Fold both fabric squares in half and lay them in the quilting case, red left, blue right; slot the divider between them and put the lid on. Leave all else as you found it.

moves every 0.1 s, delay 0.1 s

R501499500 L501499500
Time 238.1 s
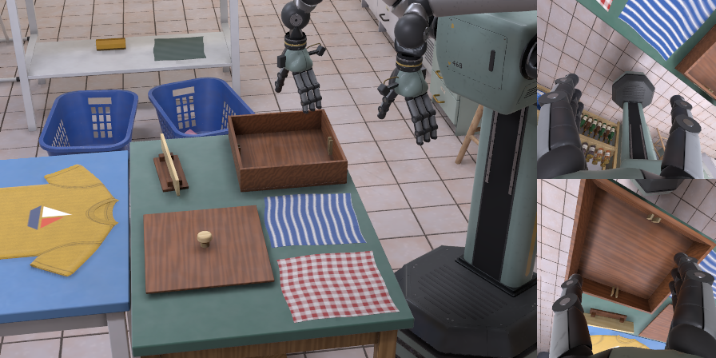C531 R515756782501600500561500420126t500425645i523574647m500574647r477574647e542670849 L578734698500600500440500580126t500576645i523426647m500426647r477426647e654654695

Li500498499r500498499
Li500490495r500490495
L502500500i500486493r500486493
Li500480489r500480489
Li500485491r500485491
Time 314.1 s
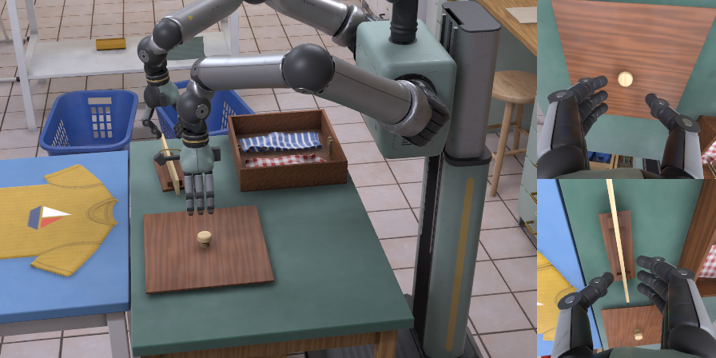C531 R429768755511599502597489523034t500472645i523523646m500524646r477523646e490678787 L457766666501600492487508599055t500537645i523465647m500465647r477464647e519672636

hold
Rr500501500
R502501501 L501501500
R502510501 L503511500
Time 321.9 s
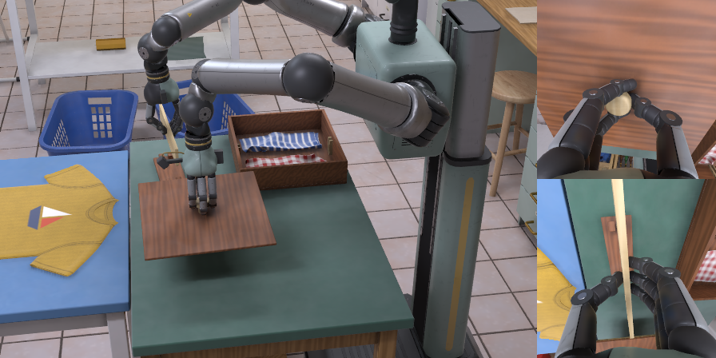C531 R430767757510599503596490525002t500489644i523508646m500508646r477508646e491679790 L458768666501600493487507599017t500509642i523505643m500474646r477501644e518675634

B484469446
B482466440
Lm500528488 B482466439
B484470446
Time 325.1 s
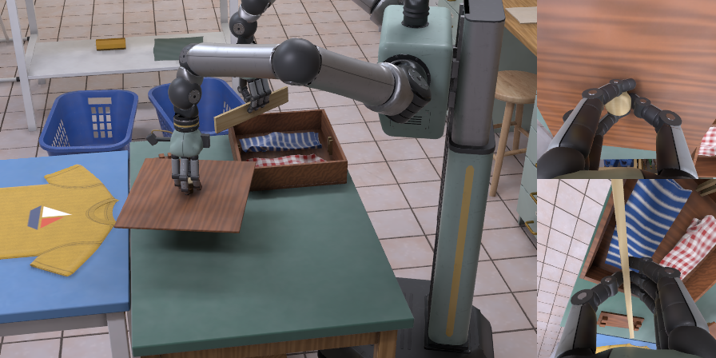C531 R489768792511599493561488421002t500489644i523508646m500508646r477508646e528675852 L449767687499600492515508599017t500508642i523503644m500474646r477500644e514678659

R537500468500526499500e494508497
R533500472500524499500e493507494
R527500478500519498500e494505493
R519500485500513498500
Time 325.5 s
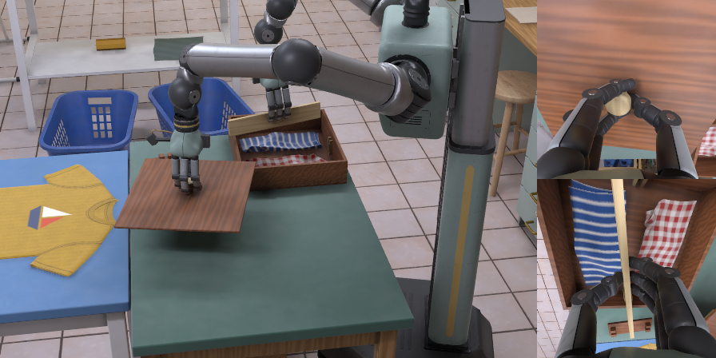C531 R504768778509599490526488404002t500489644i523508646m500508646r477508646e526678851 L449767687499600492515508599017t500508642i523503644m500474646r477500644e514678659

R510500493500507499500
R504499499499502500500
hold
hold
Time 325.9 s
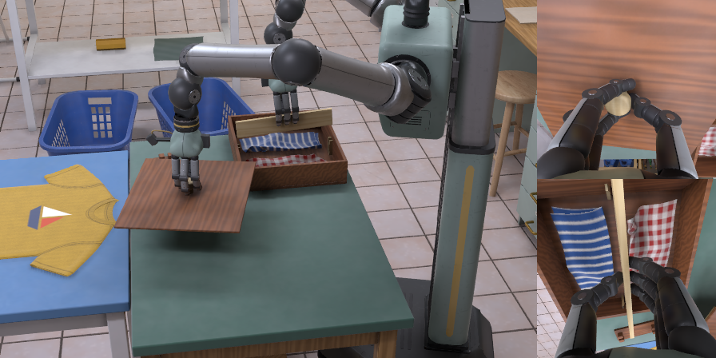C531 R509769773509599489513488402002t500489644i523508646m500508646r477508646e525679850 L449767687499600492515508599017t500508642i523503644m500474646r477500644e513678659

hold
hold
R500499501
L501497502
hold
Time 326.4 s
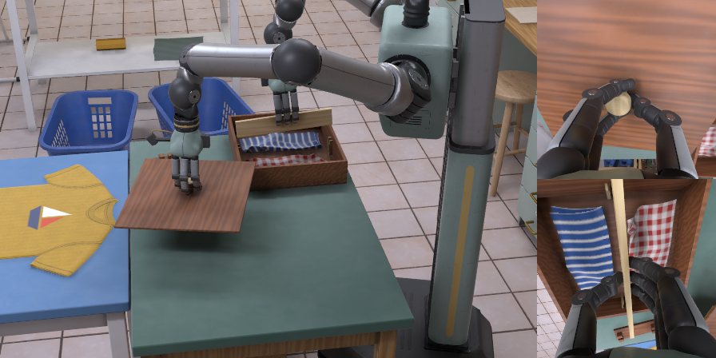C531 R509768773509599489514487402002t500489644i523508646m500508646r477508646e525679850 L449767687499600492515508599017t500508642i523503644m500474646r477500644e514678659

hold
hold
hold
R503501502
R504503503
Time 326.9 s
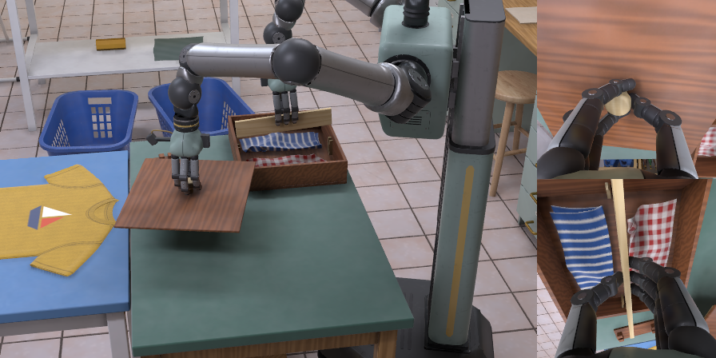C531 R509769773509599489514487402002t500489644i523508646m500508646r477508646e525679850 L449767687499600492515508599017t500508642i523503644m500474646r477500644e513678659

R505504503
R505503502
R504503502
R503504502
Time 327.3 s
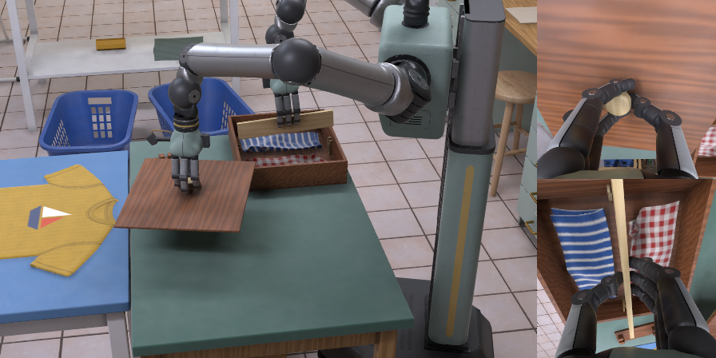C531 R510770774509599489514487402002t500489644i523508646m500508646r477508646e525680851 L449767687499600492515508599017t500508642i523503644m500474646r477500644e513678659

R502505501
R501505501 Lt500479488i500499501m500529486
R501505501
R500503500
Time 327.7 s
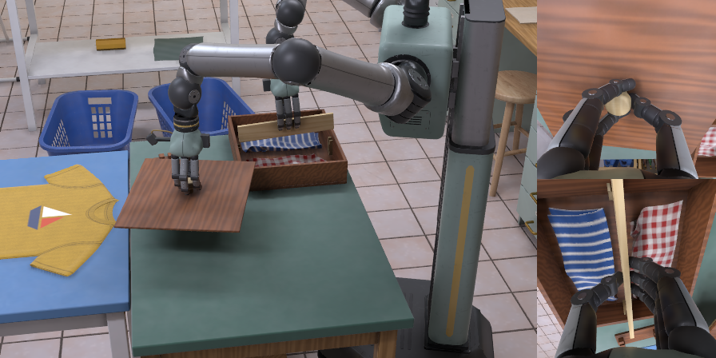C531 R510773774509599489514487402002t500489644i523508646m500508646r477508646e524681851 L449767687499600492515508599017t500508642i523503645m500474646r477501644e513678659

R498502500
R496501500
R496501500
R499502501500501502500
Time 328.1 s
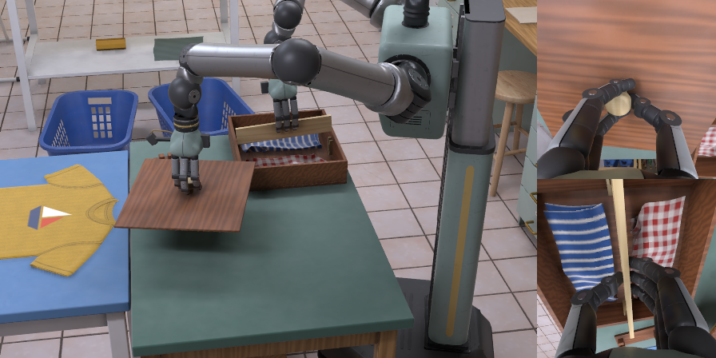C531 R509774774509599489514487402002t500489644i523508646m500508646r477508646e523682851 L449767687499600492515508599017t500508642i523503645m500474646r477501644e513678659

R500504501499501503500
R500505501499500503500
R501505501499500503500
R501505501499500503500
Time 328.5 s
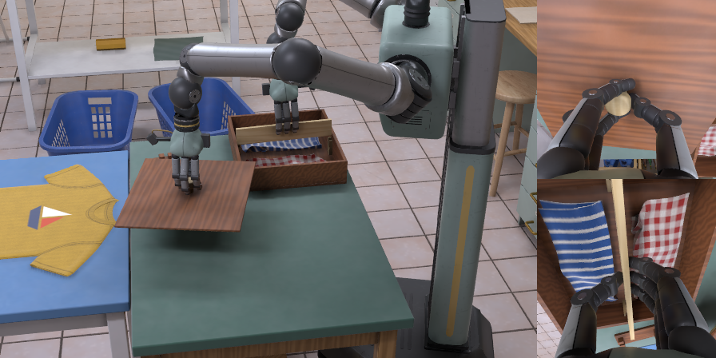C531 R509776774506599488514487402002t500489644i523508646m500508646r477508646e523683851 L449767687499600492515508599017t500508642i523503645m500474646r477501644e513678659

R502505501500500504500
R502504501500501503500
R502504501
R501505501
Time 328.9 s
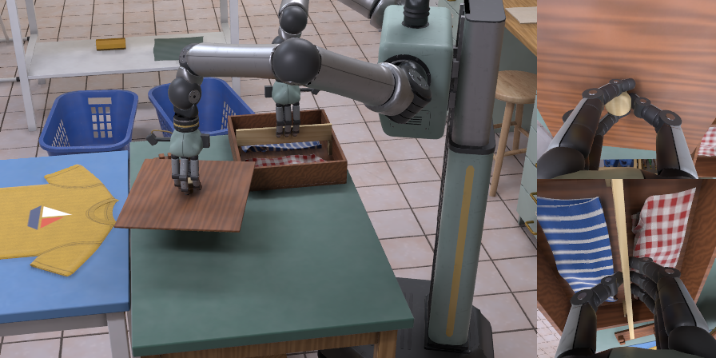C531 R509779774502599488514487402002t500489644i523508646m500508646r477508646e523684852 L449767687499600492515508599017t500508642i523503645m500474646r477501644e513678659

R502505501
R501505501
R501505501
R502505501
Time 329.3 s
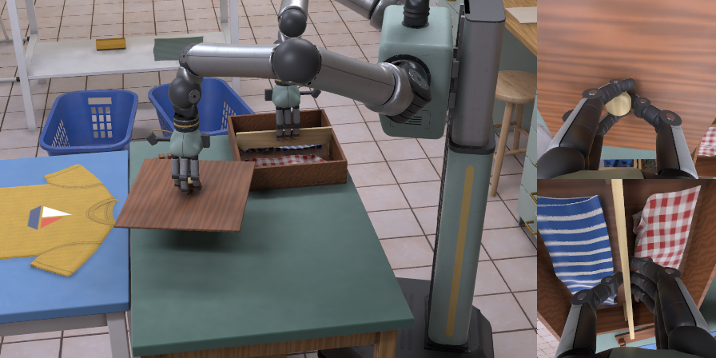C531 R509781774502599488514487402002t500489644i523508646m500508646r477508646e522686852 L449767687499600492515508599017t500508642i523503645m500474646r477501644e513678659

R501505501
R501505501
R502504501
R502505501
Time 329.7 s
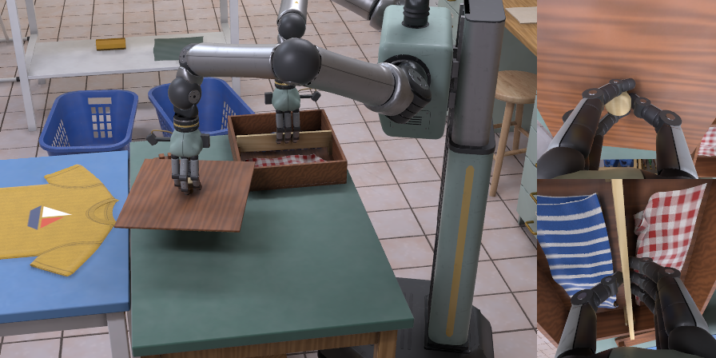C531 R509784774502599488514487402002t500489644i523508646m500508646r477508646e521687851 L449767687499600492515508599017t500508642i523503645m500474646r477501644e513678659

R501505501e499501498
R501505501
R501504501
R502504501t500528483m500482491r500483492
